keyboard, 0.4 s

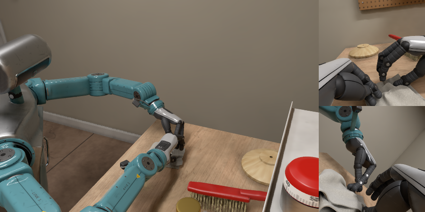R 23 614 801, 34 78 53, 42 -63 65, 25, tips 15 27 125, 21 67 125, 4 67 126. L 16 622 852, -1 79 -61, -97 14 20, 0, tips 13 -63 118, 21 -45 123, 5 -40 121. Camera 642, -2 48 88, 100 5 0

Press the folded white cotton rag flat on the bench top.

R> f1 s8 z5
